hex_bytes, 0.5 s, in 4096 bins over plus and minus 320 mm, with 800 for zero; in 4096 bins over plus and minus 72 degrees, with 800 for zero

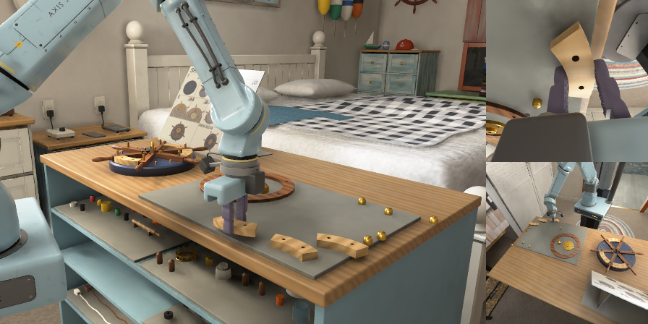R -4 299 732, 0 100 0, -56 0 -83, 28. Base. Camera 332, 0 25 97, 100 -1 0

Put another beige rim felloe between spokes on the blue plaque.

6437066E27F880A6CAFFC800800800
